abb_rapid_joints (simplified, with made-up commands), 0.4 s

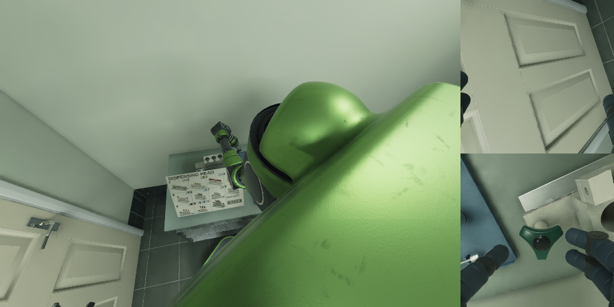R joints 34 22 64 -38 -101 -70, 449 -548 143, 0 0 -100, 83 56 -1, 55, tips 0 -37 145, 12 35 147, -12 35 146. L joints 36 -13 114 2 -96 -20, 427 422 208, 68 18 -71, -68 -18 -71, 126, tips 0 75 145, 12 -74 147, -12 -74 147. Torso joints 838. Base. Head -52 55. Camera 78 -58 1014, 35 -45 -82, -79 -61 0
T_ROB_R: MoveAbsJ [33.8,21.9,64.4,-37.6,-101.1,-70.2], v10, fine, tool0;
T_ROB_R: g_MoveTo 54.8;
T_ROB_R: Set_thumb [0.0,-36.6,145.2];
T_ROB_R: Set_index [11.5,35.4,146.6];
T_ROB_R: Set_middle [-11.5,35.2,146.5];
T_ROB_L: MoveAbsJ [35.8,-12.8,114.1,1.9,-96.4,-20.4], v10, fine, tool0;
T_ROB_L: g_MoveTo 126.1;
T_ROB_L: Set_thumb [0.0,75.2,145.4];
T_ROB_L: Set_index [11.5,-74.1,146.5];
T_ROB_L: Set_middle [-11.5,-74.1,146.5];
Set_torso [838.5];
Set_base [0.0,0.0,0.0];
Set_head [-52.1,54.9];

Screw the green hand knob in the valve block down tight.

T_ROB_R: MoveAbsJ [33.3,17.9,70.2,-40.1,-90.4,-86.5], v60, fine, tool0;
T_ROB_R: g_MoveTo 55.2;
T_ROB_R: Set_index [11.5,35.8,146.6];
T_ROB_R: Set_middle [-11.5,35.0,146.5];
Set_head [-52.0,55.0];
